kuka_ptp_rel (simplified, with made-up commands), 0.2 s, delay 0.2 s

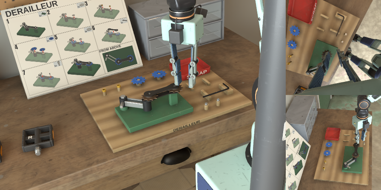R joints 1 13 4 121 -2 47 56, 419 13 998, 0 -1 -100, -79 -61 1, 30. Torso joints 375. Base. Camera -425 452 1555, 79 -29 -53, -40 -91 -9

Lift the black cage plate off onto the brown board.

PTP_REL {A1 -3.68, A2 0.93, A3 -1.11, A4 -1.49, A5 0.28, A6 0.18, A7 14.50}
